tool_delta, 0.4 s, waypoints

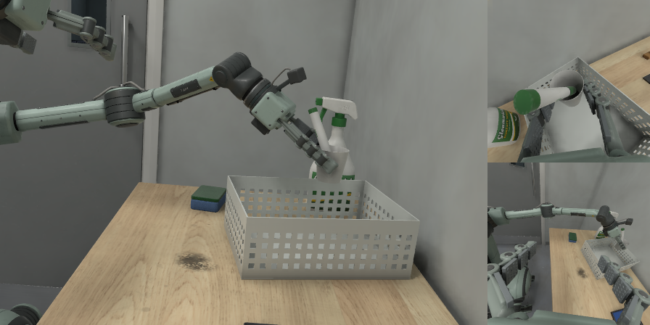R -238 42 728, 26 42 87, 96 -2 -28, 116. L 174 209 910, 78 58 -24, -29 0 -96, 52. Camera 393, 2 24 97, 100 -8 0

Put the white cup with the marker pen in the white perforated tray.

R500500500500500500500 L505497511501501500496
